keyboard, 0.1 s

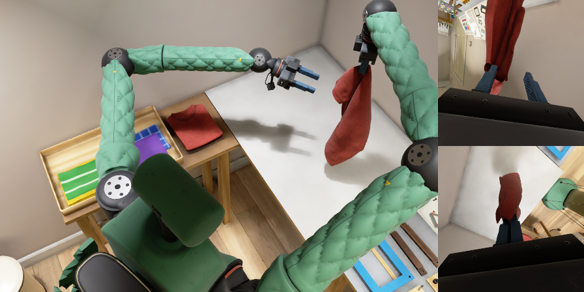R 412 1062 1030, 0 100 0, -30 0 -95, 3. L 290 1224 1121, 91 26 -32, 33 0 94, 55. Base. Camera 1620, -3 82 57, 100 4 0

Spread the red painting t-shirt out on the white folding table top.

-
